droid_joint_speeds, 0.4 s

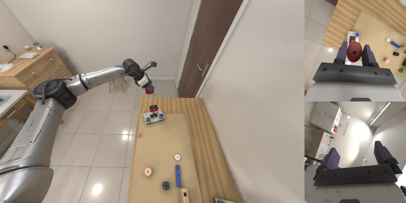R joints 139 6 9 102 143 -54 102, -157 -241 988, -85 49 -20, -41 -35 84, 94. L joints 87 48 -86 84 -84 59 -15, 657 249 397, 36 -42 -83, -76 -65 0, 41. Torso joints 488. Base. Head 25 51. Camera 229 32 832, 57 27 -78, 43 -90 0

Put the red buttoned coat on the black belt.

[0.00, 0.00, 0.00, 0.00, 0.00, 0.00, 0.00, 0.00, 0.00, -0.13, 0.00, -0.12, -0.03, -0.01, 0.04, 0.61, 0.000, 0.000, 0.000, 0.000, 0.00, 0.00]
